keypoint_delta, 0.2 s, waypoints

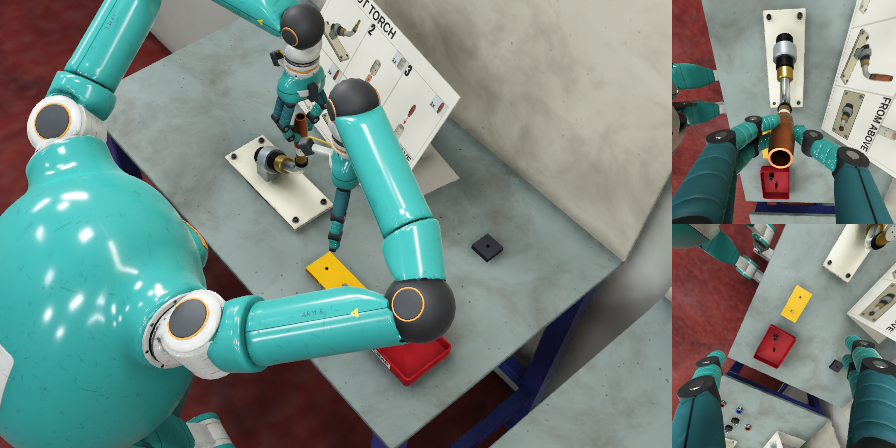R 44 1128 848, 1 100 -1, 31 0 95, 126, tips 0 -75 146, 12 74 147, -12 74 147. L -39 1197 1077, -2 100 -3, 82 4 57, 13, tips 0 16 145, 12 -12 146, -12 -16 146. Base. Camera 2233, 2 81 58, 100 -2 0

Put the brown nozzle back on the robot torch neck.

R500500500499500500501500500t500501500i500500500m500500500 L500513499491500493512501508t500469482i500522489m500528486 B499500500
